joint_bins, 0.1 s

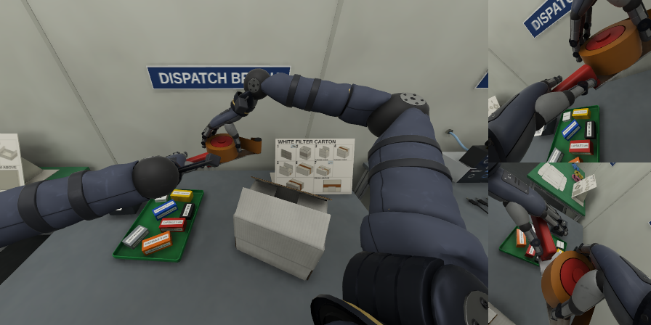R joints 125 56 -111 95 115 -59 -9, 563 -235 1147, 1 0 -100, 71 70 1, 96, tips 14 -9 123, 21 111 120, 4 110 125, -13 106 121, -28 101 104. L joints 98 13 -90 108 43 -80 92, 535 -100 1088, 27 -19 -94, -94 16 -30, 61, tips 85 -65 93, 26 -138 104, 4 -145 110, -16 -134 107, -35 -116 94. Torso joints 694. Base. Head -32 36. Camera 125 -47 1422, 69 -43 -58, -53 -85 0

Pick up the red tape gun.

128 128 128 128 128 128 128 239 128 128 128 128 128 128 128 128 128 128 128 128 128 128 128 128 128 128 128 128 128 128 82 136 133 129 128 128 128 128 124 124 128 128 128 128 127 127 128 128 128 128 128 128
